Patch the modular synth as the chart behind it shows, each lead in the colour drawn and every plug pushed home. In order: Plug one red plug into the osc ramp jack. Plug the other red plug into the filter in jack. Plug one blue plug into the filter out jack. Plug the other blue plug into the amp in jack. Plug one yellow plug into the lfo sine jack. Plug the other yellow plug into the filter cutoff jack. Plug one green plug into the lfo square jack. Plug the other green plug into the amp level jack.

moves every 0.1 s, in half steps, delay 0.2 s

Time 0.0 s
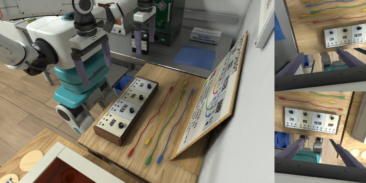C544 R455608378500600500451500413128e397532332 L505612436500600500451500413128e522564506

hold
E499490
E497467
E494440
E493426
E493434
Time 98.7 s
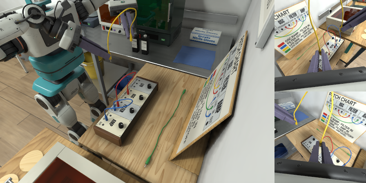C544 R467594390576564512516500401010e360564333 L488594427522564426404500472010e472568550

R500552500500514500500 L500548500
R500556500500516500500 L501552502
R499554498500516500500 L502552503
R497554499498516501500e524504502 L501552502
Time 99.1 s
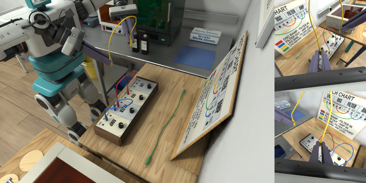C544 R467602390577564506508500400010e362566333 L487602427522564426404500472010e472571551

R497552499498516501500 L501552502
R499550498500516500500 L501550502
R499550498501516502500 L504550502e501512502
R498550497500516500500 L504552502502502499500
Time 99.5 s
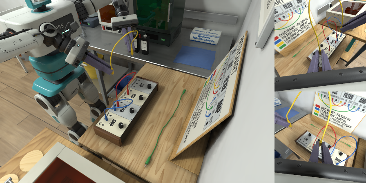C544 R466614390577564496495499400010e368568334 L488613428522564426404500472010e472576552

R497550495500516500500 L503552501
R498548497500516500500 L504552500
R501546497500516500500 L504550500
R503546498500512500500e534518511 L503550501
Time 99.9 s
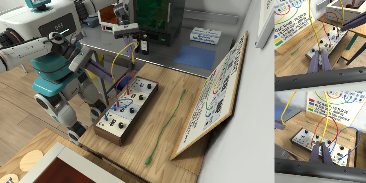C544 R466625389575564487483500401010e375572335 L489624428521564427404501473010e473579553

R504548495500510500500 L502548499
R509546492500508500500 L509546495
R516544488 L514544492e507510489
R520542486500502500500 L517542493
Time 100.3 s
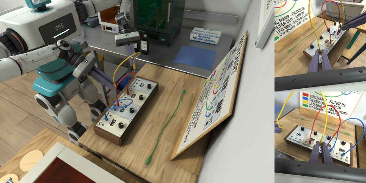C544 R467635388574564480474500404010e382576337 L489635428521564427404501473010e474584552

R518538487500502500500e511518503 L517536493500500500500
R515530489 L512530493
R509522492 L509522495
R504512495 L505510497
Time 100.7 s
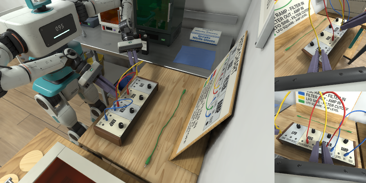C544 R471644386573564477471500404010e385582338 L493645426521564427404501473010e475586550

R501502497500502500500 L502502499
hold
hold
hold
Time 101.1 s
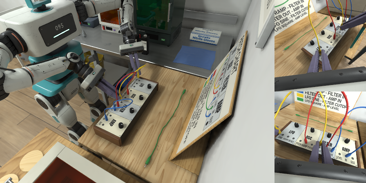C544 R472648385573564477471500404010e386584338 L494647425521565427404500473010e476587548

hold
R503500501 L503498501
R503498501
L502500499
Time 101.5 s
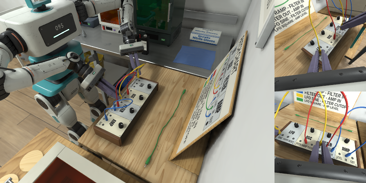C544 R472647385573564477470500405010e386584338 L494647425521565427404501473010e476587548

hold
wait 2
R499502498 L502500499
L503502498498500501500
R501504497 L505502497
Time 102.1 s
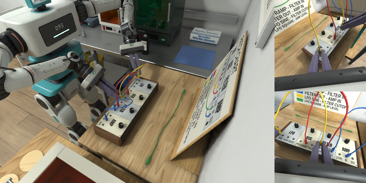C544 R472647385573564477470500405010e386583338 L494647425521565427404501473010e476587548

R502504499501500502500 L503502498497500499500
R502504499 L503504498
R500504500 L502504499
R498506501 L502504499
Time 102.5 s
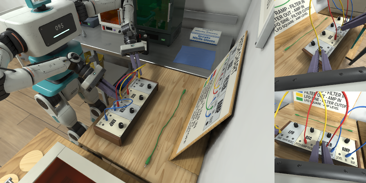C544 R472648384573565477470500405010e386584338 L495648425521564426404500473010e476588548

R498506501 L500504500
L500504500
R501504502 L500506500
R501506502
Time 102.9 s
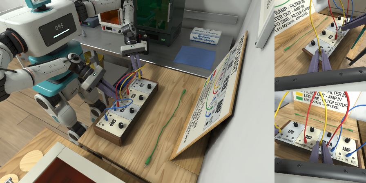C544 R472649384573565477470500405010e386584338 L496649425521563426404500473010e476588548

R500506500 L500504500
L500506500
hold
L500506500501500502500
